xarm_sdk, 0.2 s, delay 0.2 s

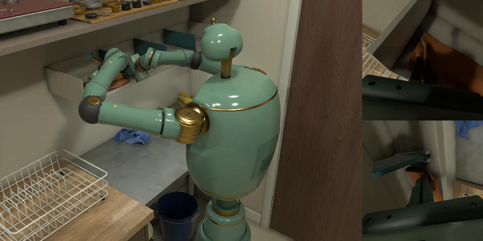R 547 29 1313, 83 0 -56, -56 0 -83, 3. L 562 223 1322, 73 13 -67, 25 -96 9, 7. Base. Camera -610 1098 1919, 54 -69 -48, -79 -61 -1
right.set_servo_cartesian([547.1, 29.2, 1312.7, -123.9, 0.0, -90.0])
right.set_gripper_position(21)
left.set_servo_cartesian([562.4, 223.2, 1321.6, 172.1, -47.6, 20.7])
left.set_gripper_position(52)
base.move(0.0, 0.0, 0.0)

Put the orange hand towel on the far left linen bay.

right.set_servo_cartesian([547.4, 32.2, 1317.9, -123.9, 0.0, -90.0])
right.set_gripper_position(0)
left.set_servo_cartesian([561.9, 227.4, 1329.4, 172.0, -47.7, 20.8])
left.set_gripper_position(34)
base.move(0.2, 0.1, 0.0)
